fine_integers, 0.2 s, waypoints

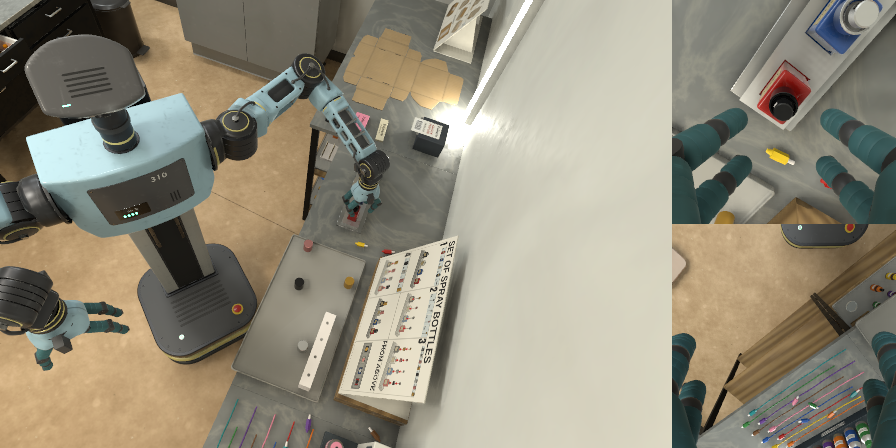R 358 -202 399, 0 0 -100, 0 100 0, 112, tips 19 -66 131, 19 66 131, -19 66 131, -19 -66 131. L 223 564 112, 0 0 -100, 22 97 0, 47, tips 19 31 131, 19 -32 131, -19 -31 131, -19 31 131. Base. Camera 711 15 1198, -37 35 -86, 51 85 13
35762,-20154,39890,30,-31402,0,11170,1860,-6584,13116,1857,6569,13122,-1857,6569,13122,-1857,-6569,13122,22324,56427,11193,3557,31210,-76,4687,1901,3135,13086,1857,-3172,13139,-1857,-3091,13087,-1857,3138,13076,0,0,0

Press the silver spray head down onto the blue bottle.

35742,-20184,39879,30,-31407,-11,11170,1860,-6583,13117,1857,6567,13123,-1857,6567,13123,-1857,-6567,13123,22209,57685,11179,-7036,30620,38,4719,1903,3200,13060,1857,-3162,13146,-1857,-3123,13088,-1857,3082,13088,28,-31,1
